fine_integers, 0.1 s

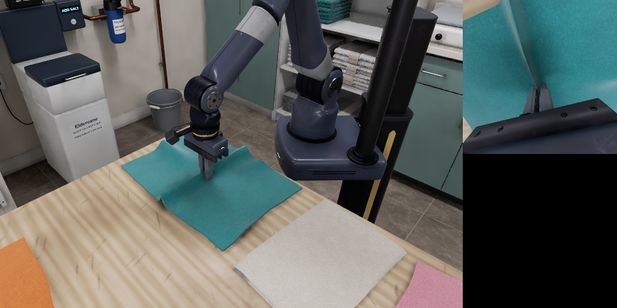R 395 276 16, 0 1 -100, 71 -71 0, 6. Camera 351 988 584, -2 -82 -58, -100 2 1
39465,27584,1597,-28987,-12027,-105,608

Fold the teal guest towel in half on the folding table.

39480,27483,1339,-29021,-12010,-82,595
